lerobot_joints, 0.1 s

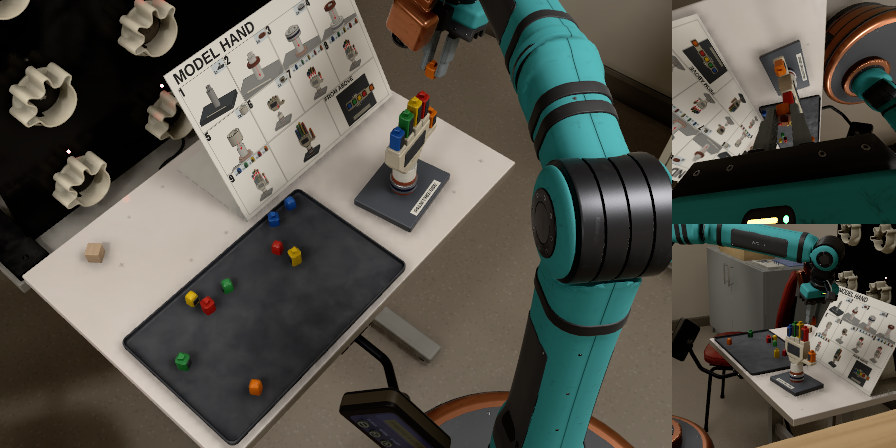R joints 58 5 93 13 94 -134, 423 -487 254, 8 30 -95, -97 25 0, 18. Camera 155 405 1089, 26 -52 -81, -90 -44 -1
{"j1.pos": 58.2, "j2.pos": 5.4, "j3.pos": 93.4, "j4.pos": 13.3, "j5.pos": 93.7, "j6.pos": -134.3, "grip.pos": 17}

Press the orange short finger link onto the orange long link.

{"j1.pos": 58.2, "j2.pos": 6.9, "j3.pos": 96.7, "j4.pos": 11.4, "j5.pos": 90.3, "j6.pos": -141.7, "grip.pos": 9}
